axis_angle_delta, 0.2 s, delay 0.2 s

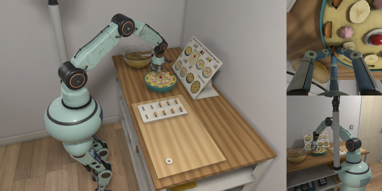R 564 294 64, 1 26 -97, -88 -46 -13, 11, tips 0 -14 146, 13 7 147, -12 5 146. Base. Camera 104 -980 921, 21 74 -63, 96 -27 0

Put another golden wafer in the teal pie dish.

position: -0.1 -0.5 1.9; rotation: -0.31 -0.45 0.84 0.9; gripper: 1.3; index: 0.0 0.0 0.0; middle: -0.1 0.1 0.0
base: 0.0 0.0 0.0
